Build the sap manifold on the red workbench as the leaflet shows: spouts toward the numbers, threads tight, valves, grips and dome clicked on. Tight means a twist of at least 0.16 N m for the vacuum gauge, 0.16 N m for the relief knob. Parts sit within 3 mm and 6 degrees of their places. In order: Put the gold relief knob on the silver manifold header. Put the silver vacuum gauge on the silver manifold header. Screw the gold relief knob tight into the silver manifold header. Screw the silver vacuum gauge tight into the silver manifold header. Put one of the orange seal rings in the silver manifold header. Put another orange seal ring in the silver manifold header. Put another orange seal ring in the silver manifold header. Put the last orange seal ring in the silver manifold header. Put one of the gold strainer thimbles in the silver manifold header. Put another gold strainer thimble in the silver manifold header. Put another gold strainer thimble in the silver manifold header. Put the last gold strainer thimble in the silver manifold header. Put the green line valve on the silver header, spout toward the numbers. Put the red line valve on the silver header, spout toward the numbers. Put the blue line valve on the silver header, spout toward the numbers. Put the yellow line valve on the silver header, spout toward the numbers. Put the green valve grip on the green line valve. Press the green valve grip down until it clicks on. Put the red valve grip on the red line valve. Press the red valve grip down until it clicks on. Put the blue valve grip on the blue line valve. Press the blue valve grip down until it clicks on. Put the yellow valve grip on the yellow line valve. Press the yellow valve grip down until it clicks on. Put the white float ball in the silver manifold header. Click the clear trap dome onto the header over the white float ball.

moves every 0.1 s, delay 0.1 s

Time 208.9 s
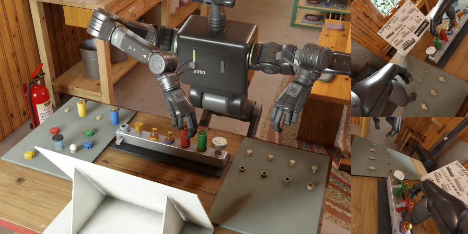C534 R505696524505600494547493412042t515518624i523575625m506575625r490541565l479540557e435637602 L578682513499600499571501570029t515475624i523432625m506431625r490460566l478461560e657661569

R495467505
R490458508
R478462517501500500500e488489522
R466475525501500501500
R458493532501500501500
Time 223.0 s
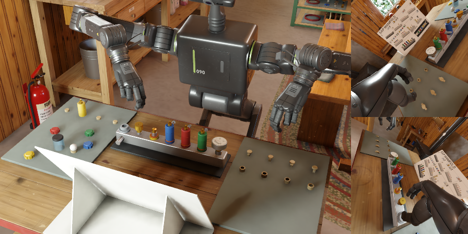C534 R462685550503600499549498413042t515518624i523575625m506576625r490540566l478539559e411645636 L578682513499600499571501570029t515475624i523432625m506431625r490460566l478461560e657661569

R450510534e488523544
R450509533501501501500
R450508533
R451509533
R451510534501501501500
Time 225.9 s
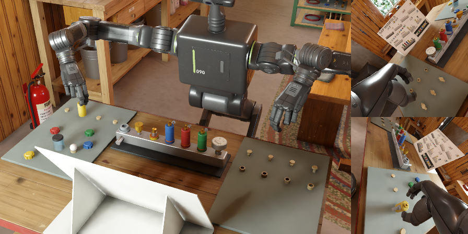C534 R410704584501600500546500411042t515518624i523575625m506576625r490540566l478539559e407672679 L578682513500600499571501570029t515475624i523432625m506431625r490460566l478461560e657661569

R500511501
hold
R501501500
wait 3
Rt500505500i500495500m500495500
Rt500511500i500489500m500489500
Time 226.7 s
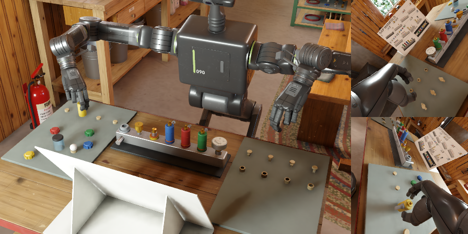C534 R410709584501600500546500411042t515518624i523575625m506576625r490540566l478539559e407673680 L578682513500600499571501570029t515475624i523432625m506431625r490460566l478461560e657661569

Rt500511500i500488500m500488500
Rt500501500i500499500m500499500
Rt501506499i500498499m500498499r500500499
Rt502516496i499494498m499494497r500500497l501501498
Rt502523493i499489497m499489496
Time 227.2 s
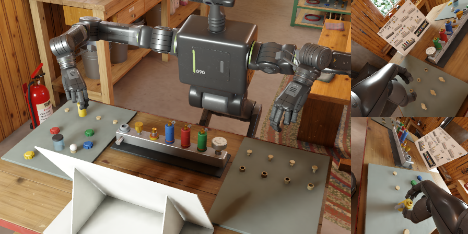C534 R410708584501600500546500411024t515527624i523566625m506567625r490540566l478539559e407673680 L578682513500600499571501570029t515475624i523432625m506431625r490460566l478461560e657661569

Rr500500497l501501497
Rt502522493i499488497m500488496r500500497
Rr500500497l500500498
Rr500500497l500500498
Rr500500497l500500498
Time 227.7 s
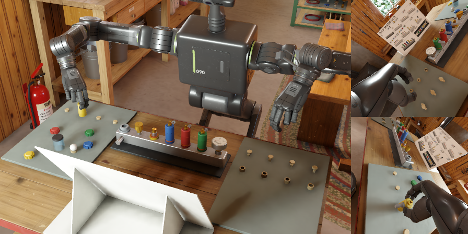C534 R410708584501600500546500411021t515529624i524565625m506565625r490540561l479540556e407673680 L578682513500600499571501570029t515475624i523432625m506431625r490460566l478461560e657661569

hold
Rr500501498l500501498
R501494500
R501485500
R506474496r500501499l500501498
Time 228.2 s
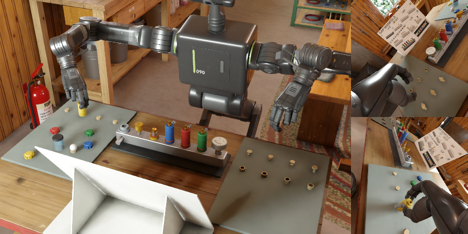C534 R410706584501600500546500411021t515529624i524564625m506565625r490541558l478541552e407672679 L578682513500600499571501570029t515475624i523432625m506431625r490460566l478461560e657661569

R515464490
R527465482e497483481
R538471474499500500500t501522492r499501499e497479476
R544480470e497478472
R546487468e498478468
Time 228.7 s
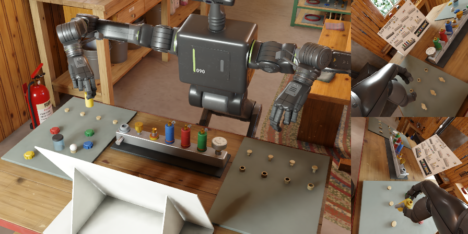C534 R422693576501600499546499411021t515529624i524564625m506565625r490542556l478542551e406666672 L578682513500600499571501570029t515475624i523432625m506431625r490460566l478461560e657660569

R546490468
R548492468499500499500
R548493469
R547492468
R546492468e510476458
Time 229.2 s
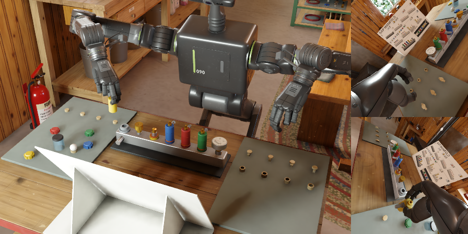C534 R448688558501600499546499411021t515529624i524564625m506565625r490542556l478542551e407654650 L578682513500600499571501570029t515475624i523432625m506431625r490460566l478461560e657661569

R546492468499500499500e513476458
R545492468e516477458
R545492468e518481457
R542493471e520483460
R538494474498500499500e520486465
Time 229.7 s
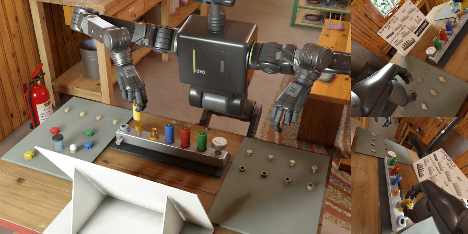C534 R468685543502600499546498411021t515529624i524564625m506565625r490542556l478542551e413644632 L578682513500600499571501570029t515475624i523432625m506431625r490460566l478461560e657661569

R529497480
R519501487
R510505494
R503506499
R500505501
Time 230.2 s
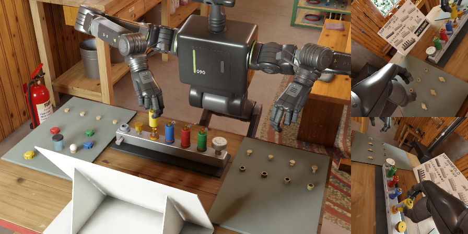C534 R480686535503600498546497411021t515529624i524564625m506565625r490542556l478542551e420640620 L579682513499600499571501570029t515475624i523432625m506431625r490460566l478461560e657661569

R499504502
hold
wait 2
Rt502521493i498488496r500501499
hold
hold
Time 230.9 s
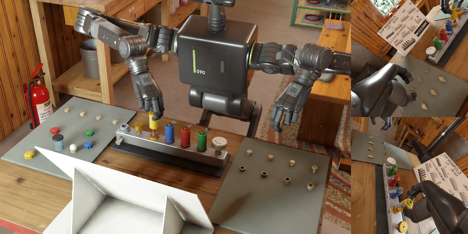C534 R480688535503600497546496411021t515529624i524564625m506565625r490543556l478542550e420641620 L578682513499600499571501570029t515475624i523432625m506431625r490460566l478461560e657661569

R498499502
hold
hold
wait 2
R500501502499500499500
R501503502
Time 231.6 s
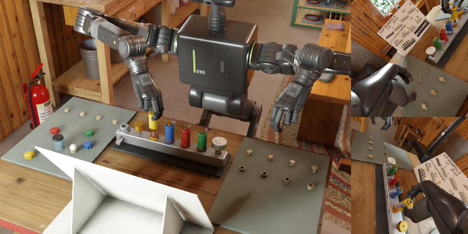C534 R479688535503600497546496411021t515529624i524564625m506565625r490543556l478542550e419641620 L579682513499600499571501570029t515475624i523432625m506431625r490460566l478461560e657661569

R500504502499500499500
R500504501
R499505501
R500505501
R500505502
